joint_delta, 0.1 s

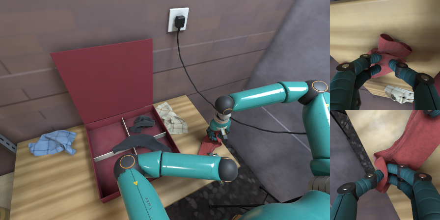R joints 136 66 -100 113 103 -84 2, 468 -180 789, -7 -19 -98, 34 92 -20, 3, tips 0 -10 143, 12 9 145, -12 10 145. L joints 110 33 -74 131 52 -95 20, 396 -67 762, 43 -24 -87, 18 97 -18, 12, tips 0 15 146, 12 -14 147, -12 -14 146. Torso joints 298. Base. Camera 224 278 1447, 56 -34 -75, -43 -90 8

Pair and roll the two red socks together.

R519450477464516470506497t500503499i500498499m500497499 L502501502500503499500502t500501501i500500500m500500500 T497
